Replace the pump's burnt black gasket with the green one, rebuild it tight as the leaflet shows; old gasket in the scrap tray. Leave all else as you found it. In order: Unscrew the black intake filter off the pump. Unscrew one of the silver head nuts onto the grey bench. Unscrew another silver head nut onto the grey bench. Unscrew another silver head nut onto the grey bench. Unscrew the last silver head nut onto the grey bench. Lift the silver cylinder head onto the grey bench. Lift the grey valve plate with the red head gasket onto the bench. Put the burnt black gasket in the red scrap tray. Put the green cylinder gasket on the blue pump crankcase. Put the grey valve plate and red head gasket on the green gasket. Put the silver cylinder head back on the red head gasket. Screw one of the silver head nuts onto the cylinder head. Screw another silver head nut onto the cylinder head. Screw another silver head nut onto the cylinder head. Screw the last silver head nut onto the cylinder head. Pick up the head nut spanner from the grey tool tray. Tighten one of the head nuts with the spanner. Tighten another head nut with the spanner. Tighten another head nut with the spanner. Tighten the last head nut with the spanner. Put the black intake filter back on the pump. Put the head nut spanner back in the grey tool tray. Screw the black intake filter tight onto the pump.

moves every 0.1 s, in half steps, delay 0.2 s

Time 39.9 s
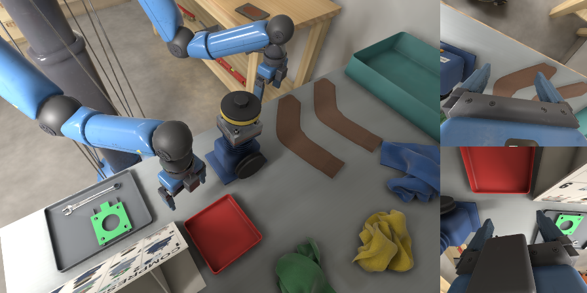C555 R477655320500600500430500428094e406614351 L541655413500600500570500572094e469622437

hold
R500494500 L500494500
R500480500e500482500 L500480500e500482500
R500464500e500464500 L500464500e500464500
R499454501e500456500 L499454501e500456500
R497452500e500458500 L497452500e500458500
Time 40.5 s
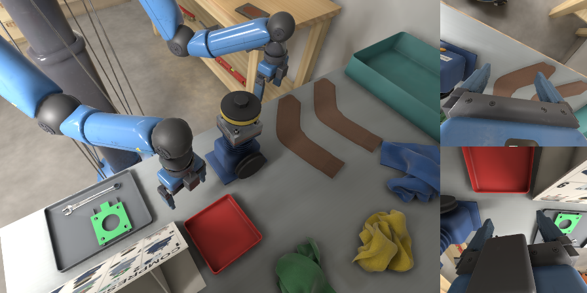C555 R478651320500600500430500428094e406610351 L541651413500600500570500572094e469618437

R499456501e500460500 L500456500e500460500
R500470500e499462501 L500470500e497462500
R500488500e499478501 L500488500e496478501
hold
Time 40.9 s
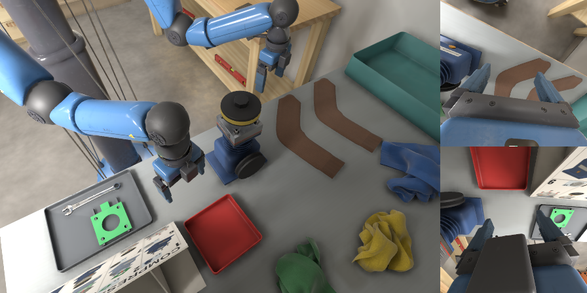C555 R477642320500600500430500428094e406601351 L541642413500600500570500572094e469608437

hold
hold
hold
R463504484500510500489 L493462476494508486497
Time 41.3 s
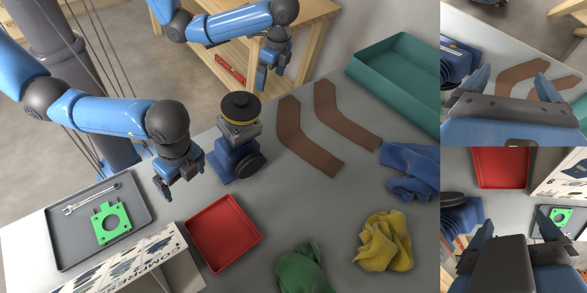C555 R477642320500600500430500428094e406600352 L541642413500600500570500572094e469608437

R427508466500520500478 L485426452487518471494
R413510460500524500500 L479414444487520468500
R413510461500524500468 L478414442488520469500
R414512462500524500500 L478416440488520472495
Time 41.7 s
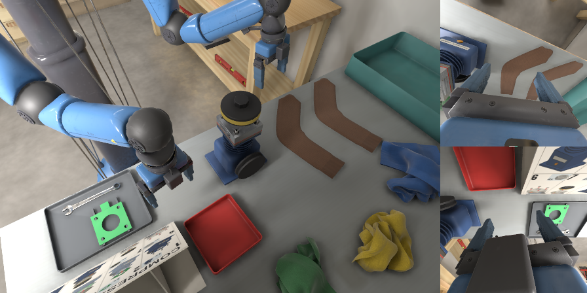C555 R465643314500600500422500437090e397605351 L539629405517598492576492565090e464610436

R419512463500524500475 L479424438487520476494
R422512463499524501500 L476438435487520482500
R419512463499524501489 L473450430490520487497
R417510462500524500500 L466464423493520493500
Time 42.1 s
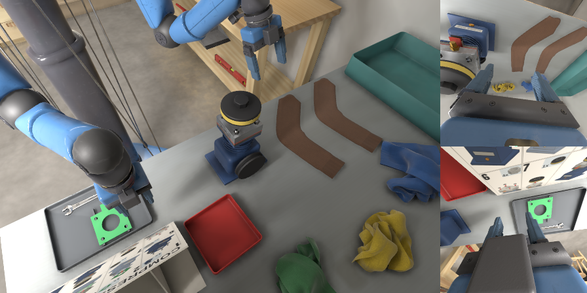C555 R446646306500600500412500453051e385610352 L533612391533592479583483554082e462610433

R422510463501522501500 L459476416496520496497
R452506478 L455488409497520500500
R484502493499504501500 L455496406500520503497
L457498409501520504500
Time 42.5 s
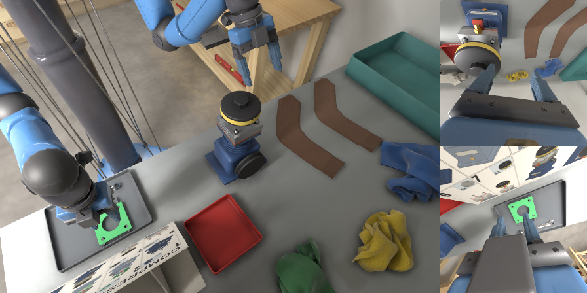C555 R431648299500600501406501467040e377612353 L525607372532590471589481541076e461608426

L456498410503520506497
L455498412503520506500
L453498410504520504497
L453496410506520506500
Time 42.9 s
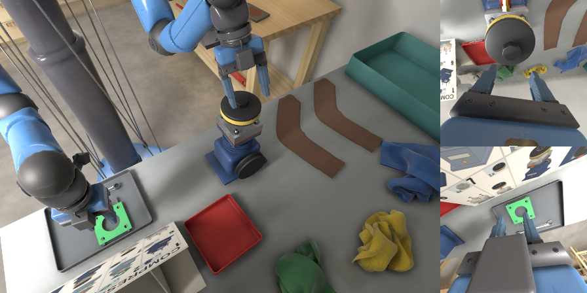C555 R431648299500600500406500467040e377612353 L515607351524592469595484526070e462605416

L452496412509520506497
L452498412510520507500
L455498412513520507497
L453498413516520507500
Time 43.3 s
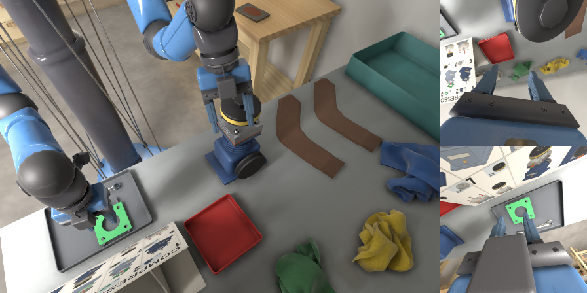C555 R431648299500600500406500467040e377612353 L504606331516595473599487510064e462598403

L453498416517520508497
L455496417521520510500
L458496423524518509500
L474496452516512507500
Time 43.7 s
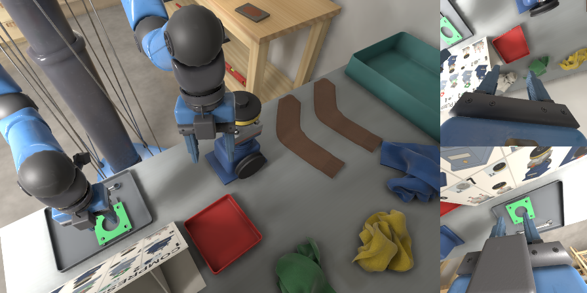C555 R431648299500600500406500467040e377612353 L494606312506599486600493493058e462584386

L491498486
L501500501500500500500
hold
L501498501
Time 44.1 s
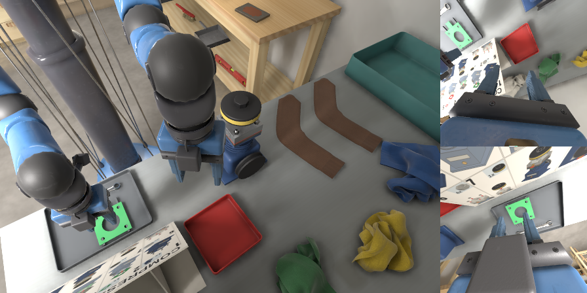C555 R431648298500600500406500467040e377612353 L490606306503600493599496488058e461576379

hold
B496505507
B489513519
B481522530
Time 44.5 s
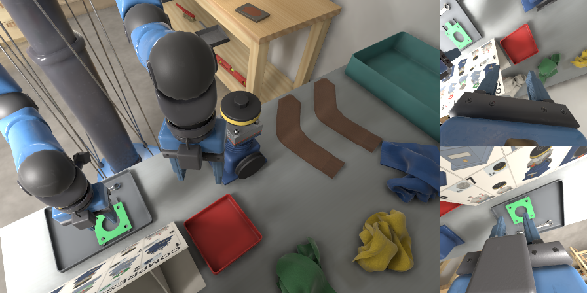C555 R432648300500600500406500466040e378612354 L491606307503600493599496489058e462576381

B475529540
B472533546
B472533546
B475529540
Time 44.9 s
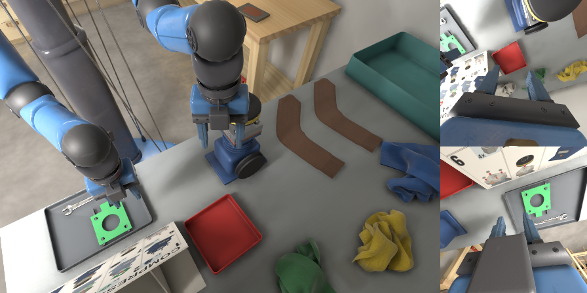C555 R447648322500600500410500456040e387612370 L505606337504600493600496500058e467576406

B481522531
B489512519
hold
hold
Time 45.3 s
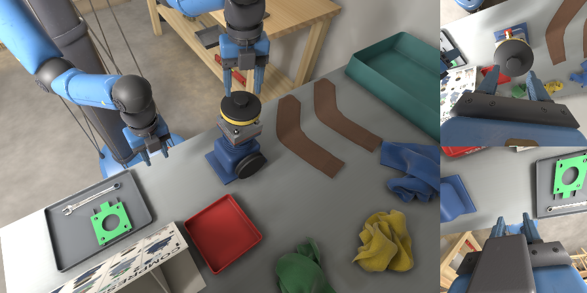C555 R457647344500600499415499447040e392612384 L514605364504600493599496510058e469576428

hold
hold
hold
hold
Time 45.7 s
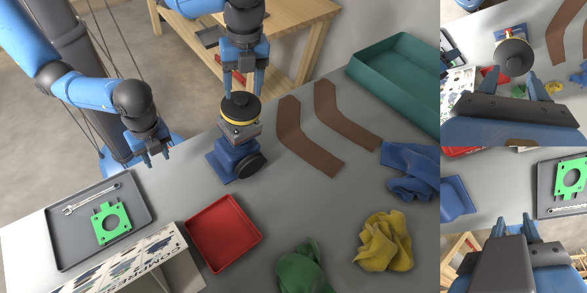C555 R457649341500600500415500447040e392612384 L514606361504600494599496510058e469576427

hold
hold
hold
hold
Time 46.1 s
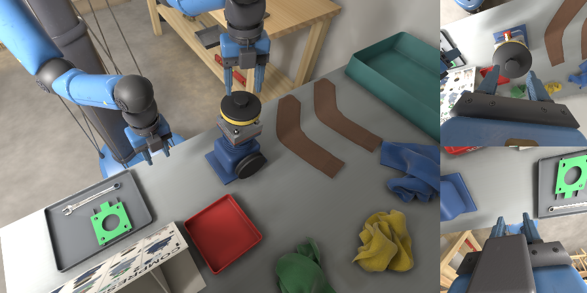C555 R457648343500600500415500447040e393612384 L514605363504600493599496510058e469576428

hold
hold
hold
hold
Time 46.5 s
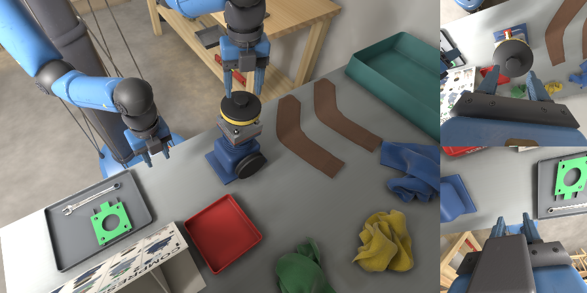C555 R457648342500600500415500447040e392612384 L514606362504600494599496510058e469576428

hold
L499518503508500504500
L498534508513500508500
L497524507509500506500
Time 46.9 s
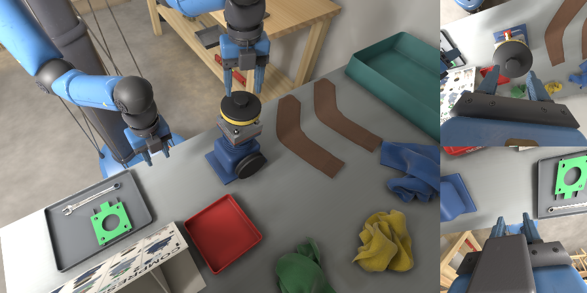C555 R457648342500600500415500447040e392612384 L514607363503600496599497510058e469575427

hold
hold
hold
hold
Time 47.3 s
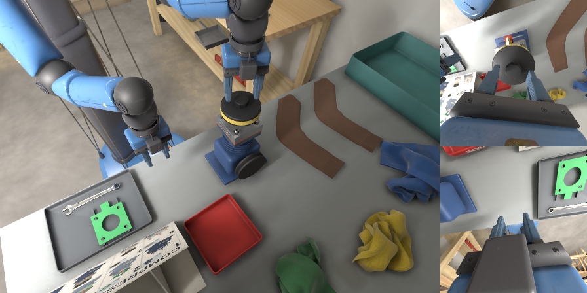C555 R457648342500600500415500447040e392612384 L513610364500600500599500510058e470574427

L500500500
L502506499500500500492
L502516499
L499520498
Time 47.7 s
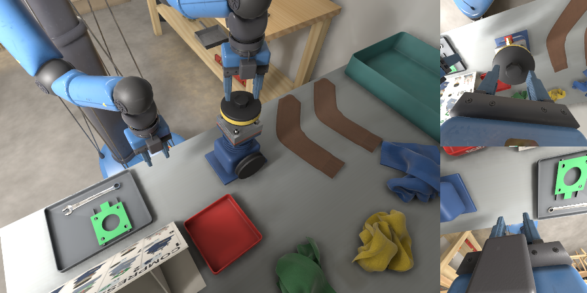C555 R457648342500600500415500447040e392612384 L513611363500600500600500510058e470574427

L497516499
L498510501
hold
hold
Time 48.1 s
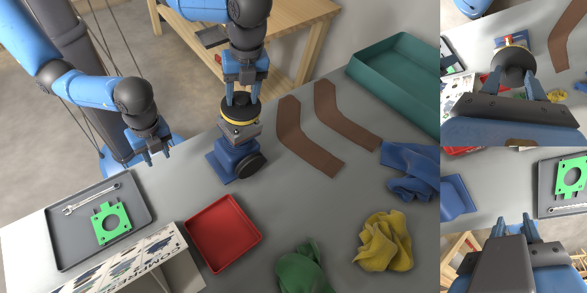C555 R457648342500600500415500447040e392612384 L513615363500600500599500510050e469575427

L500500500500500500460
L500500500501500502460
L500500500500500500460
hold
L498498501500500500500
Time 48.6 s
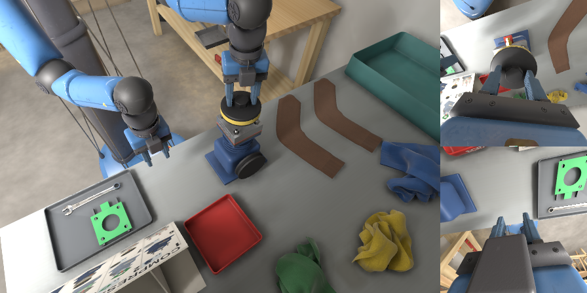C555 R457648342500600500415500447040e392612384 L513615363500600500599500510050e469575427

L498498501500500500463
hold
hold
hold
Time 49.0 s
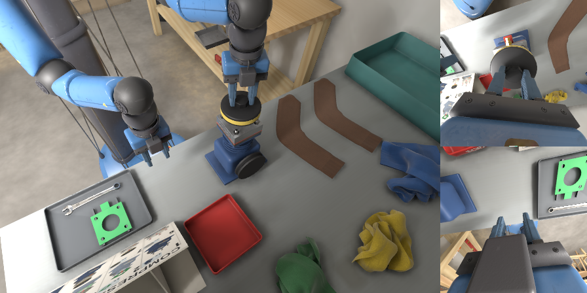C555 R457648342500600500415500447040e392612384 L513615363500600500599500510036e469575427

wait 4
L499496503
hold
hold
L498496504500452500500
L497496502500404500500
L497496502501388502500
L499496503501388502500
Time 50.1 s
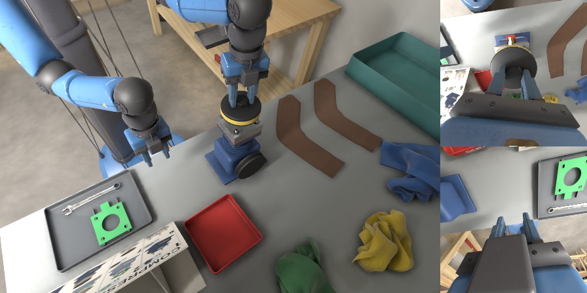C555 R457648342500600500415500447040e392612384 L513615363500600500590500544036e469576428

L499496503500390500500
L499496503500388500500
L499496503500388500500
L499496503500388500500
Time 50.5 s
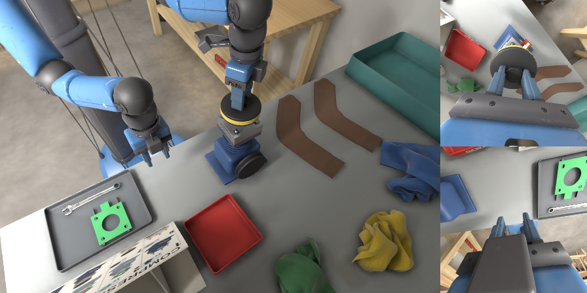C555 R457648342500600500415500447040e392612384 L513615363500600500525500597036e469575427

L499496503500390500500
L498496504500390500500
L499496506500388500500
L499496506500388500500
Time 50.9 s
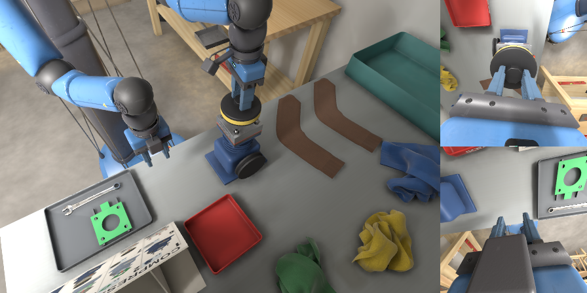C555 R457648342500600500415500447040e392612384 L513615363500600500444500583036e469575427

L499496506500388500500
L499496506500388500500
L499496506500390500500
L499496506500398500500
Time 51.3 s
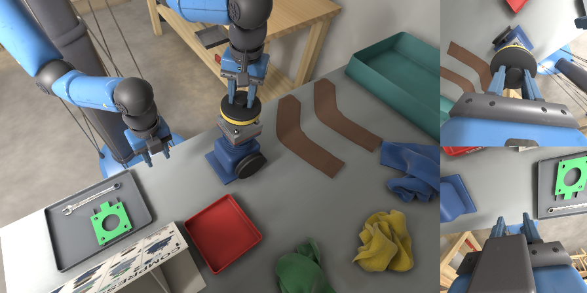C555 R457648342500600500415500447040e392612384 L513615363500600500401500511036e469576427

L498496504501436502500
L498496504501478502500
hold
hold
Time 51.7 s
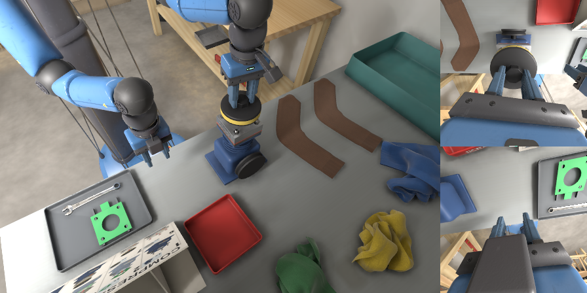C555 R457648342500600500415500447040e392612384 L513615363500600500407500462036e469575427

L499498503500500500500
hold
hold
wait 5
L498498501500500500512
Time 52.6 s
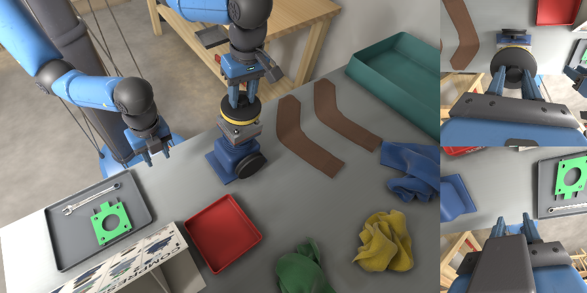C555 R457648342500600500415500447040e392612384 L513615363500600500408500462036e469575427

hold
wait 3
L500500500
hold
L499498503500530500500
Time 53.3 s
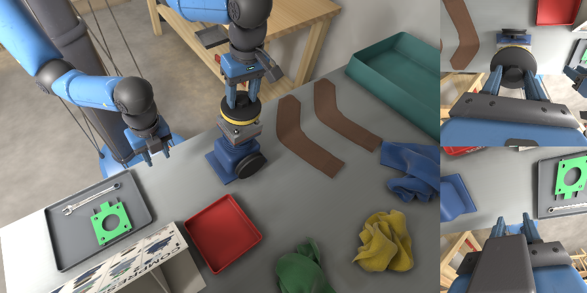C555 R457648342500600500415500447040e392612384 L513614363500600500408500462048e469575427

L499498506500576500500
L499498506500604500500
L499498503500614500500
L500498500500616500500
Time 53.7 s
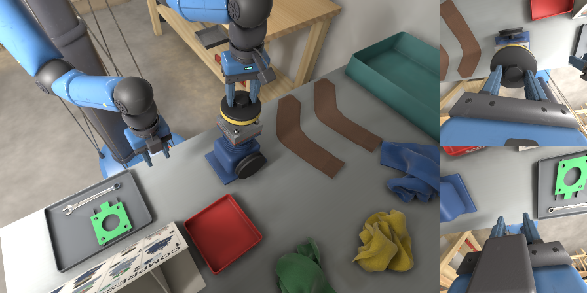C555 R457648342500600500415500447040e392612384 L513614364500600500400500499048e469576428

L500498500500616500500
L500500500500616500500
L500500500500616500500
L498500501500616500500
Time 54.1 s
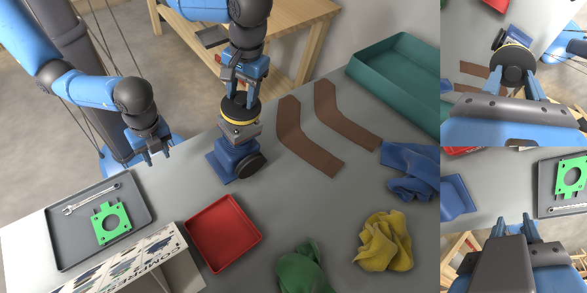C555 R457648342500600500415500447040e392612384 L513614364500600500437500577048e469576428

L498498501500618500500
L498500501500618500500
L500500500500616500500
L500500500500616500500
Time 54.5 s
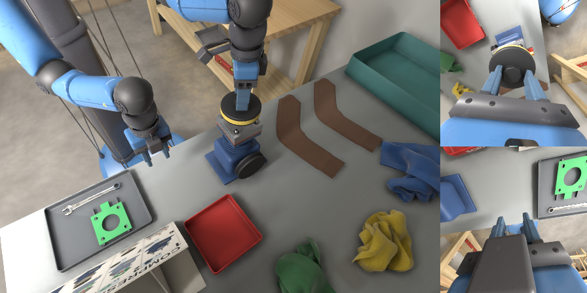C555 R457648342500600500415500447040e392612384 L513614364500600500521500598048e469576428

L500498500500616500500
L500498500500616500500
L500498500500616500500
L498500501500616500500
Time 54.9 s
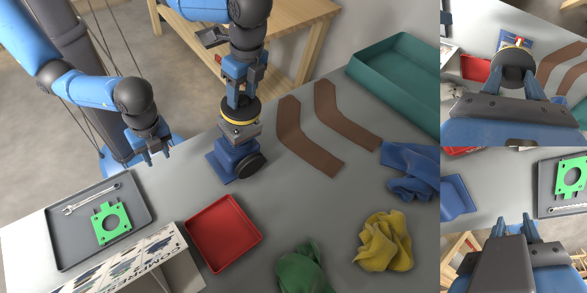C555 R457648342500600500415500447040e392612384 L513614364500600500590500544048e469575427

L498500501500616500500
L500500500500616500500
L500500500500616500500
L500500500500616500500
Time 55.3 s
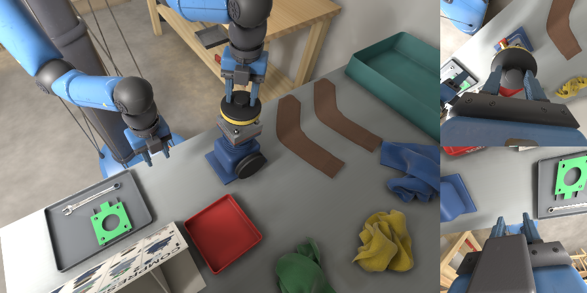C555 R457648342500600500415500447040e392612384 L513614364500600500590500457048e469575427

L500498500498616501500
L500498500498616501500
L498498501499616498500
L498500501499616498500
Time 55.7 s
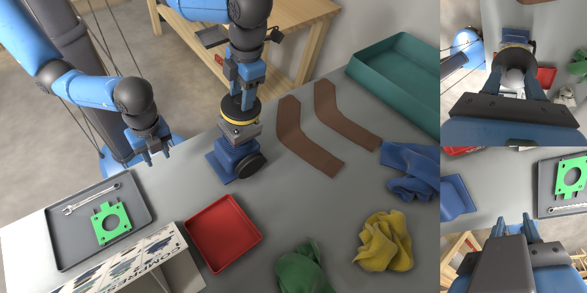C555 R457648342500600500415500447040e392612384 L513614364499600500523500403048e470575427

L498500501500616500500
L500500500500590500500
L500498500500546500500
L500498500500514500460
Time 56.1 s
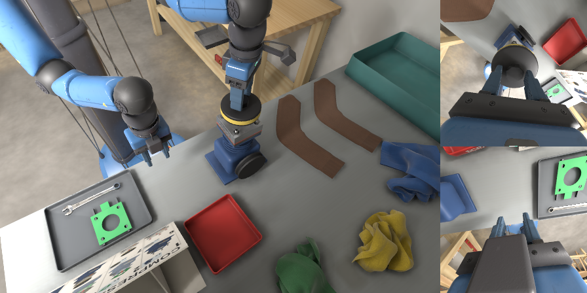C555 R457648342500600500415500447040e392612384 L513614364500600500441500419048e469576428

L500500500500502500460
L500500500500500500460
hold
hold
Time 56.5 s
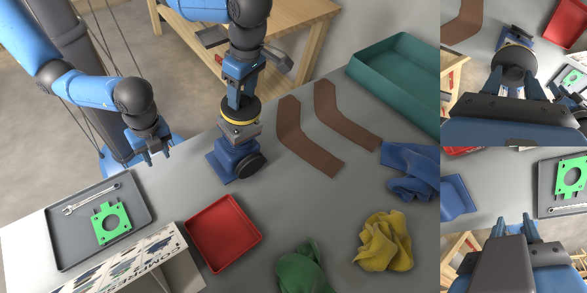C555 R457648342500600500415500447040e392612384 L513614364500600500431500428048e469575427

L501500502500500500463
hold
hold
L501500502500474500500
